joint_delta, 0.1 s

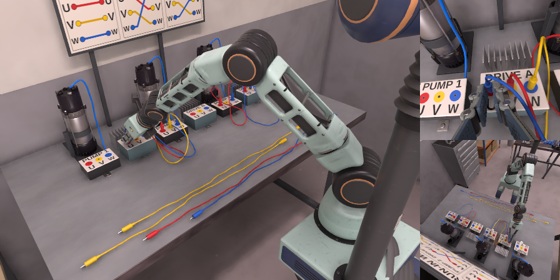R joints -33 40 -15 91 -24 7 38, 729 234 84, 71 10 -70, 17 -98 3, 11. Torso joints 244. Base. Camera -205 596 715, 65 -51 -56, -63 -77 -4

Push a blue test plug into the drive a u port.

R499498499500502501498489 T499 B500500500
